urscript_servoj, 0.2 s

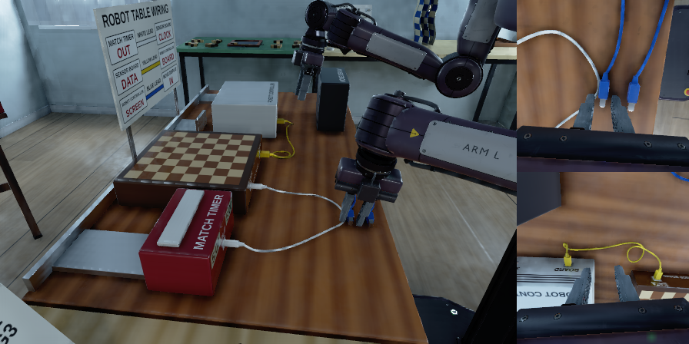R joints 4 -1 16 109 16 -102 137, 471 -334 933, 20 4 -98, -20 98 0, 34. L joints 9 24 -45 101 -65 -68 19, 348 54 799, 15 -8 -99, -99 6 -16, 23. Torso joints 823. Base. Camera 459 613 1216, 12 -86 -50, -99 -14 -1
servoj([0.0624, -0.0218, 0.2835, 1.9002, 0.2719, -1.7767, 2.3929]) # right
rq_move(177) # right
servoj([0.1639, 0.4178, -0.7851, 1.7600, -1.1392, -1.1847, 0.3253]) # left
rq_move(201) # left
set_torso([0.823])
set_base([0.000, 0.000, 0.0000])

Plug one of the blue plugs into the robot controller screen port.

rq_move(254) # left
